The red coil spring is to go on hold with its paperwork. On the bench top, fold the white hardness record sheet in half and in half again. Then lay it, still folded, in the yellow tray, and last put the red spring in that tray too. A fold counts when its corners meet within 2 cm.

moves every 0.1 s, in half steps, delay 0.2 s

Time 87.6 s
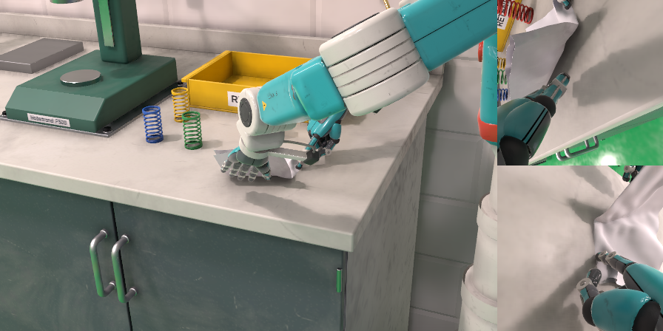C527 R527613490521597507408522468000t521555558i519587572m503527542r493524539l486525536e574564531 L493608447476595478509480402020t536431549i518405564m503398567r489403563l474418555e527544399

R494476515i498507495
R491492518i499512492
R488512516i500511492
R492524511
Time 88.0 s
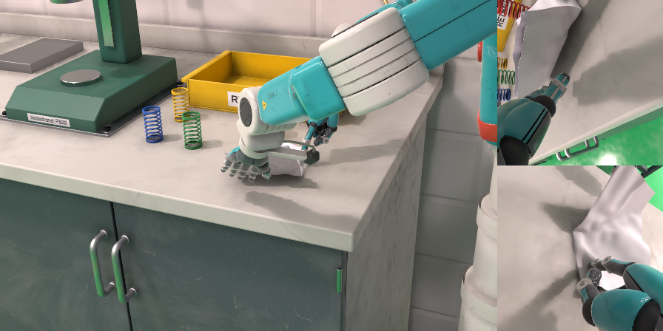C527 R525610493523597508408524468000t521555558i517588571m503527542r493524539l486525536e573562533 L493608447476595478509480402020t536431549i518405564m503398567r489403563l474418555e527544399

R497524507
R503520504i500500499
R504518501
R507516503
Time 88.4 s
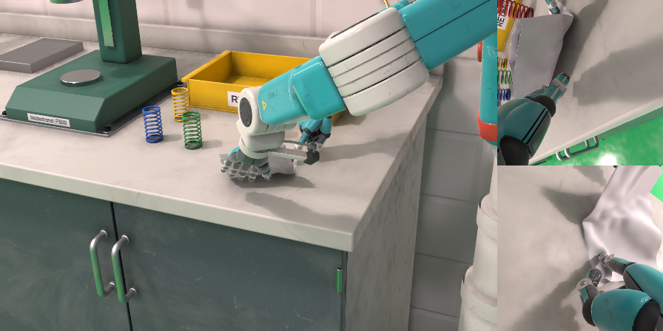C527 R524614494522597508408524468000t521555558i517593566m503527542r493524539l486525536e573563531 L494608447476595478509480402020t536431549i518405564m503398567r489403563l474418555e527544399

hold
hold
hold
hold
